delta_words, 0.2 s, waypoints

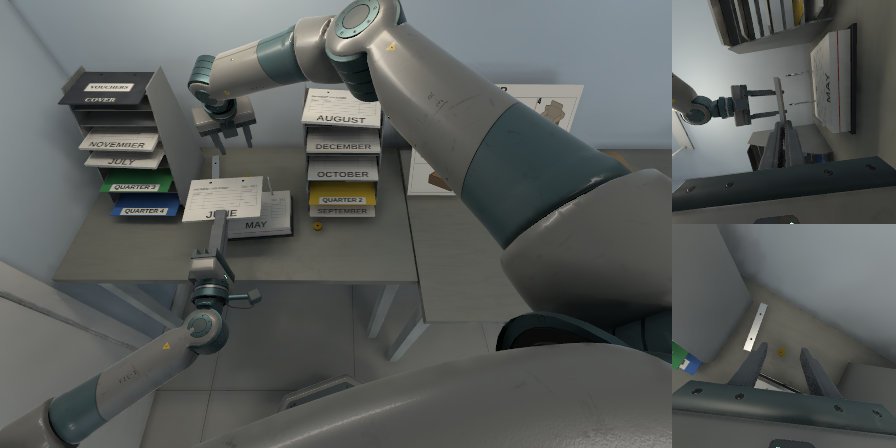R -270 573 641, -14 93 35, 93 -1 37, 61. L -261 579 409, -9 0 100, 0 100 0, 6. Base. Camera 715, 0 83 56, 100 0 0

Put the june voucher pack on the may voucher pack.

R right 0 L right 37 down 4 away 24 tipaway 0 close 6 B500500500
